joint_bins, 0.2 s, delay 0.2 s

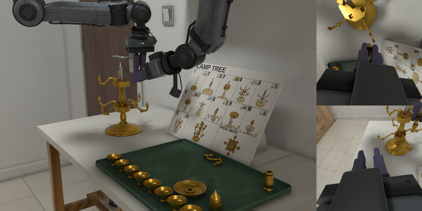R joints 13 41 -58 88 -43 22 5, 280 -50 257, -10 92 -38, 99 11 0, 22. L joints 9 7 -38 90 -7 -94 105, 421 86 252, 10 18 -98, 88 -47 0, 11. Torso joints 761. Base. Camera -497 -855 450, 71 66 -25, 67 -74 -2

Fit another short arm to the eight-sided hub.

128 128 128 128 128 128 128 59 131 126 131 124 140 122 141 0 128 128 128 128
